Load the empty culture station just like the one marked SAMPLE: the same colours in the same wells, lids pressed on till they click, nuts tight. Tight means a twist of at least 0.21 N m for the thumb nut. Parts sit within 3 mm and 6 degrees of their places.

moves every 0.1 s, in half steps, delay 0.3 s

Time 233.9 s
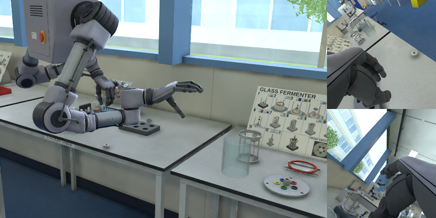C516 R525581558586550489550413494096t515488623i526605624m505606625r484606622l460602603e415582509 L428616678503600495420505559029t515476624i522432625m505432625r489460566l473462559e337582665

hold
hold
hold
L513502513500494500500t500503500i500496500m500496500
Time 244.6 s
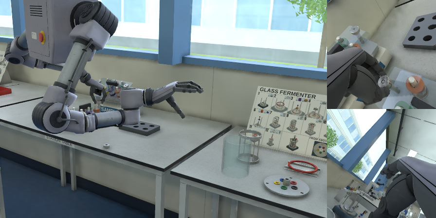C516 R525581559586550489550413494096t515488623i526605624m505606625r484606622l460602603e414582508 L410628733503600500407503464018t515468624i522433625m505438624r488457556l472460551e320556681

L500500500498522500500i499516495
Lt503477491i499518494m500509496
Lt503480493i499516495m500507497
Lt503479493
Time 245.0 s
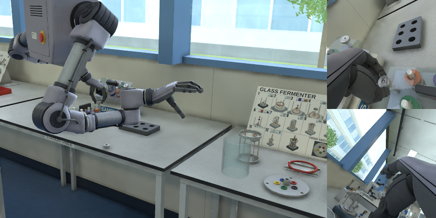C516 R525581559586550489550413494096t515488623i526605624m505606625r484606622l460602603e414582508 L410628733503600500401503489018t515468624i522433625m505438625r488457556l472460551e322552687

Lt502484495i499513497m500506498
Lt501494498i500504499m500502499
Lt500500499i500499500m500499500
L498502498t500501500
Li500499500m500499500
Lt500501500
Lt500502500i500498500m500497500
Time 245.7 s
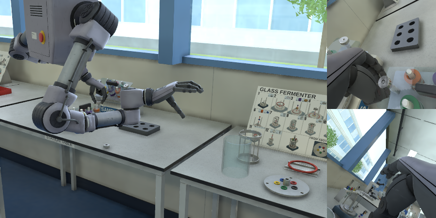C516 R525581559586550489550413494096t515488623i526605624m505606625r484606622l460602603e414582508 L410628733503600499401503490021t515470624i522432626m505437625r488457556l472460551e323552688

Lt500507500i501494500m500492500r500501503l500501502
Lt500511500i501490499m500487500r500503506l500502505
Lt500510500r500503506l501502505
Li500497500m500495500r500502506l500501505
Lr500500505l500500504
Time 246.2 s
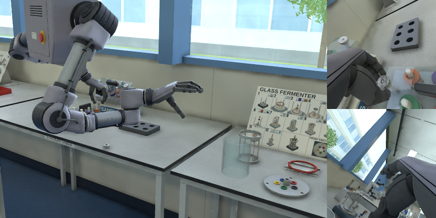C516 R525581559586550489550413494096t515488623i526605624m505606625r484606622l460602603e414582508 L409629733503600499401503490032t515475624i523427626m505430625r488457557l472461552e323552688

L500500500502502500500i500502500r500500503
L500500500502516502500
L500500500500530502500i500501500r500500501
L502498500500538502500
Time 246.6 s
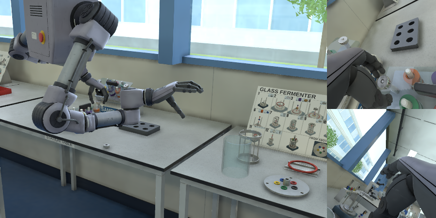C516 R525581559586550489550413494096t515488623i526605624m505606625r484606622l460602603e414582508 L410629733503600499400503490046t515483624i523421625m505422625r489460565l473462558e323552688

L502500500502538500500
L502500498502538500500
L500500498500536502500
L502498500500536502500
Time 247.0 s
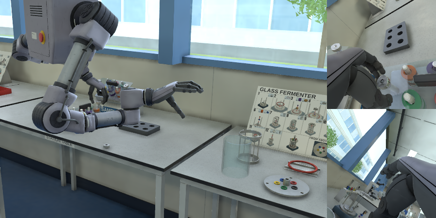C516 R525581559586550489550413494096t515488623i526605624m505606625r484606622l460602603e414582508 L410628733501600499401502512046t515483624i523423625m505422625r489460566l473462559e326554689

L502498500500538502500
L502498498500538502500
L500500498502534502500
L500500500502522502500
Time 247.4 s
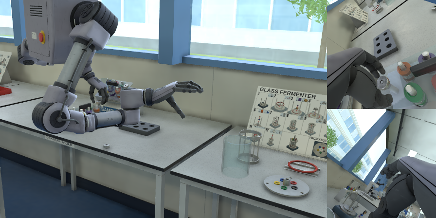C516 R525581559586550489550413494096t515488623i526605624m505606625r484606622l460602603e414583508 L410628732501600500408501539046t515483624i523423625m505422625r489460566l473462559e331559690

hold
hold
hold
hold
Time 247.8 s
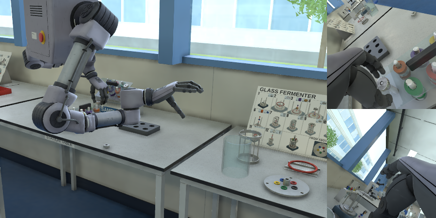C516 R525581559586550489550413494096t515488623i526605624m505606625r484606622l460602603e414583508 L410628732500600501418500557046t515483624i523423625m505422625r489460566l473462559e338564691

hold
L500500498
hold
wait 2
L512502495
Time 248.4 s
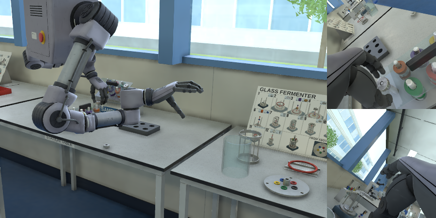C516 R525581559586550489550413494096t515488623i526605624m505606625r484606622l460602603e414582508 L410628732500600501418499557046t515483624i523423625m505422625r489460566l473462559e338564690

L523504490
L530504496
L530502508
L536500506
L539500493t500497500
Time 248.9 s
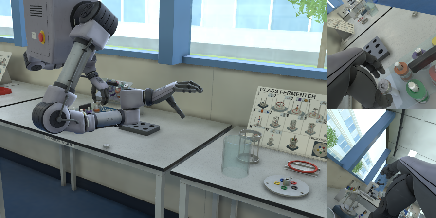C516 R525581559586550489550413494096t515488623i526605624m505606625r484606622l460602603e414582508 L412629731500600501418499557046t515483624i523423625m505422625r489460566l473462559e340566690

L532502476t501496500
L518502465t502495500
L499502460t503494500
L481504461498500500500t505494501
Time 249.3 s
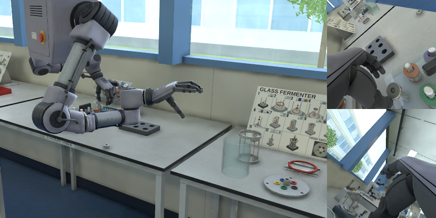C516 R525581559586550489550413494096t515488623i526605624m505606625r484606622l460602603e414583508 L419629732500600501418499557050t513487624i523423625m505422625r489460566l473462559e347571688

L464504473t506498501
L459504491t505502501
L461502511t503505501
L470502526t501507501
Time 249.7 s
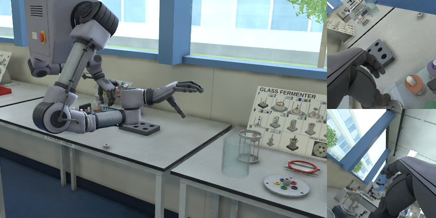C516 R525581559586550489549413494096t515488623i526605624m505606625r484606622l460602603e414582508 L421629725500600501418500557042t512479624i523423625m505422625r489460566l473462559e344572686

L486500533t499505500
L502498536t497505500
L518498531t496503499
L529500522t495501499
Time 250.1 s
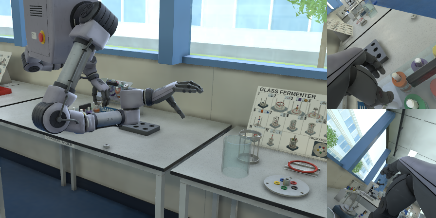C516 R525581559586550489550413494096t515488623i526605624m505606625r484606622l460602603e414582508 L413629725500600500418500557043t519480625i523423625m505422625r489460566l473462559e337566688

L534500506t496499499
L535500492t498497500
L527500480t499496500
L518500469t501495500
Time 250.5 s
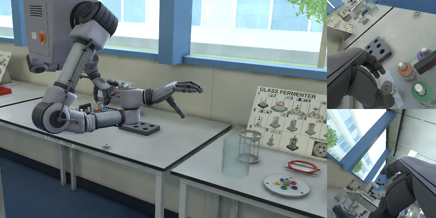C516 R525581559586550489550413494096t515488623i526605624m505606625r484606622l460602603e414582508 L415629732500600500418500557051t516488624i523423625m505422625r489460566l473462559e344569689

L501502462t502495500
L483502463t504495500
L468502474t507498500
L459504489t507502501
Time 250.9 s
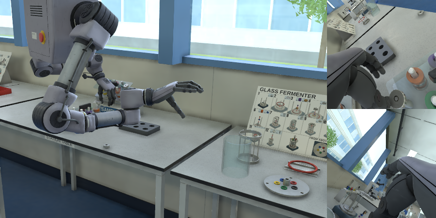C516 R525581559586550489550413494096t515488623i526605624m505606625r484606622l460602603e414583508 L421629729500600500418500557049t511486624i523423625m505422625r489460566l473462559e348573687

L459504509t506507501
L468504526t502509501
L486502535t499510501
L504498534t497508501
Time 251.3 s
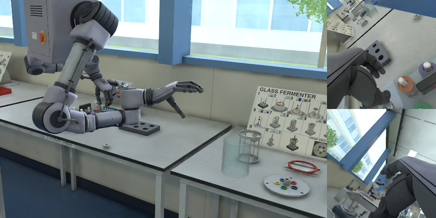C516 R525581558586550489550413494096t515488623i526605624m505606625r484606622l460602603e414582508 L417629723500600500418500557038t516475623i523423625m505422625r489460566l473462559e340569686

L518498529
L527500522t495502500
L534500508t496499500
L534500494t497497500
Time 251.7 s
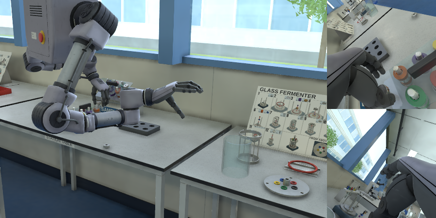C516 R525581559586550489550413494096t515488623i526605624m505606625r484606622l460602603e414582508 L413629729500600500418500557049t520486625i523423625m505422625r489460566l473462559e340567689

L527500480t499496500
L516500467t501494500
L499502462
L482504465t504494500
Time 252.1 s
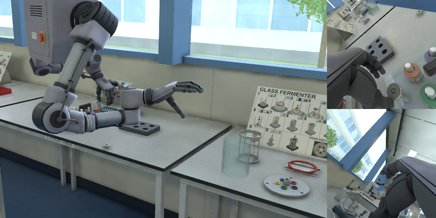C516 R525581559586550489550413494096t515488623i526605624m505606625r484606622l460602603e414583508 L419629732500600500418500557052t513489625i523423625m505422625r489460566l473462559e348572688

L468504476t506497500
L459504489t506502500
L457502507t505506500
L466500524t503509501
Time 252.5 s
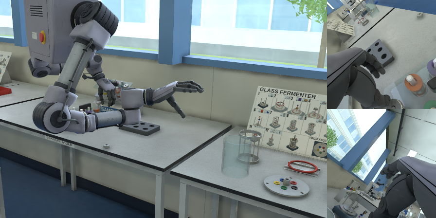C516 R526581559586550489549413494096t515488623i526605624m505606625r484606622l460602603e414582508 L421629725500600501418500557043t511480624i523423625m505422625r489460566l473462559e345572686

L482500535t500510501
L499500538t498508500
L516500531t497505500
L527500522t496502500
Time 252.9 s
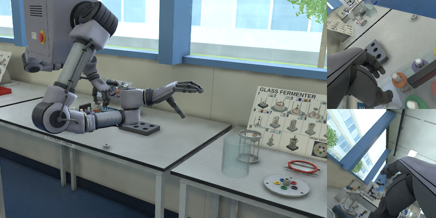C516 R525581558586550489550413494096t515488623i526605624m505606625r484606622l460602603e414582508 L413629725500600500418500557042t519479624i523423625m505422625r489460566l473462559e338567687

L532500508t497499500
L532500494t497497500
L529500480t498496500
L520500467t500493500
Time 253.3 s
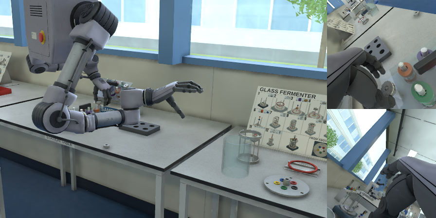C516 R525581559586550489550413494096t515488623i526605624m505606625r484606622l460602603e414582508 L415629732500600500418500557052t517489624i523423625m505422625r489460566l473462559e344569689

L501502462t502493500
L485502463t504493500
L468502474t507496500
L459504489
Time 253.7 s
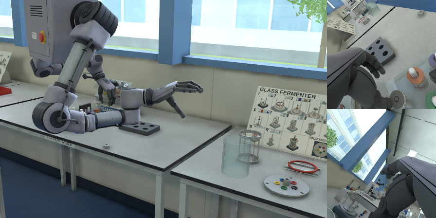C516 R525581559586550489550413494096t515488623i526605624m505606625r484606622l460602603e414583508 L422629729500600500418500557051t511488624i523423625m505422625r489460566l473462559e348573687

L457502509t505505501
L466502526t502508501
L482500535t500510501
L498498536t497509501
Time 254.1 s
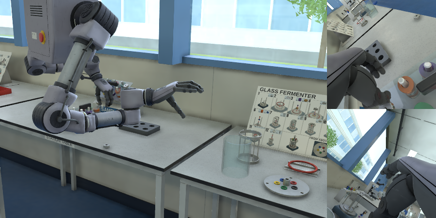C516 R525581558586550489550413494096t515488623i526605624m505606625r484606622l460602603e414582508 L417629723500600500418500557038t515476623i523423625m505422625r489460566l473462559e340570686

L502498524t496508500
Lt495504500
Lt496500500
Lt498497500
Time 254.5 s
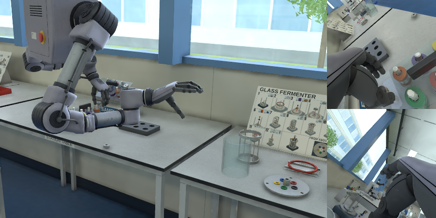C516 R525581559586550489550413494096t515488623i526605624m505606625r484606622l460602603e414582508 L413629729500600500418500557047t520484625i523423625m505422625r489460566l473462559e339567689

L502502502t500496500
L513502509
L525502512
L534500506t500497500
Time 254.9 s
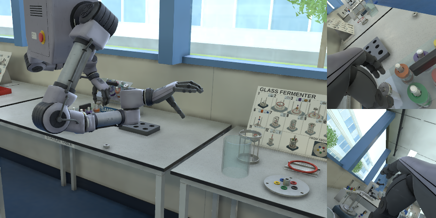C516 R525581559586550489550413494096t515488623i526605624m505606625r484606622l460602603e414582508 L413629730500600500418500557050t514487625i523423625m505422625r489460566l473462559e340567689

L538500495t499494499
L532500478
L520500465t501491499
L501502462t503492500
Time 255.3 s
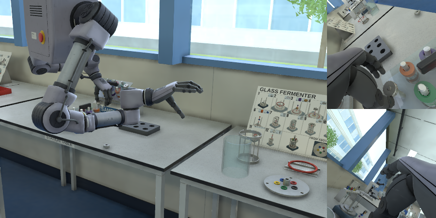C516 R525581559586550489550413494096t515488623i526605624m505606625r484606622l460602603e414582508 L417630732500600500418500557051t515489625i523423625m505422625r489460566l473462559e346571689

L484502465
L470502476t505499500
L461502489
L461502509t503506501
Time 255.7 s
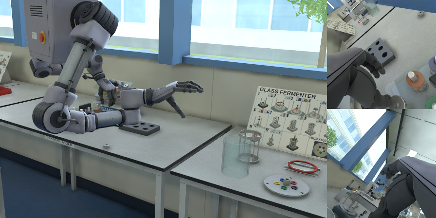C516 R525581559586550489549413494096t515488623i526605624m505606625r484606622l460602603e414582508 L422629727500600500418500557043t512481624i523423625m505422625r489460566l473462559e347573686

L468502524t501509501
L484500533t499511502
L500498536t497511501
L518498531t495508501
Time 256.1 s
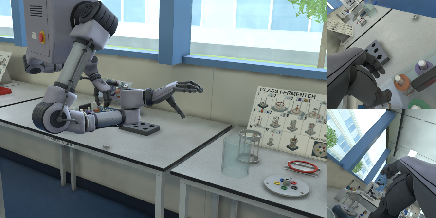C516 R525581558586550489550413494096t515488623i526605624m505606625r484606622l460602603e414582508 L415630724500600500418500557037t518474623i523423625m505422625r489460566l473462559e339568687

L530498526t494504500
L535500510t495499500
L534500494t497497499
L526500478t499496499
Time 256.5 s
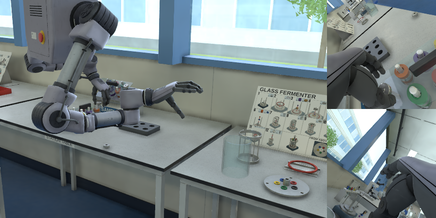C516 R525581559586550489550413494096t515488623i526605624m505606625r484606622l460602603e414582508 L414630730500600500418500557051t518489625i523423625m505422625r489460566l473462559e342568689

L514500469t500495500
L498502466t502495500
L484502467
L470502474t506497500
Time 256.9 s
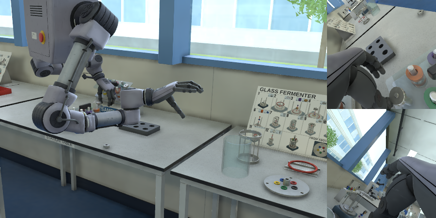C516 R525581559586550489550413494096t515488623i526605624m505606625r484606622l460602603e414583508 L421629730500600500418500557050t512488624i523423625m505422625r489460566l473462559e349573688

L459502489t507501501
L459502509t506505501
L466502526t503508501
L482500535t500510501
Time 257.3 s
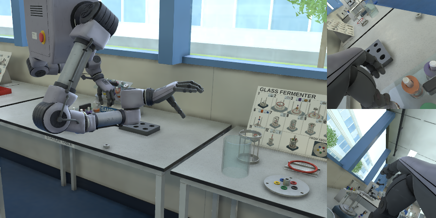C516 R525581559586550489549413494096t515488623i526605624m505606625r484606622l460602603e414582508 L420629724500600500418500557041t512478623i523423625m505422625r489460566l473462559e343571686

L495498538t497510501
L502498524t496508500
L503498510t495504500
Lt497499500
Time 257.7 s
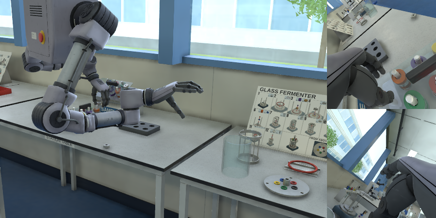C516 R525581558586550489550413494096t515488623i526605624m505606625r484606622l460602603e414582508 L413630727500600500418500557043t520481624i523423625m505422625r489460566l473462559e338567688

Lt498496500
L502500502
L511500509
L525500512t500497499
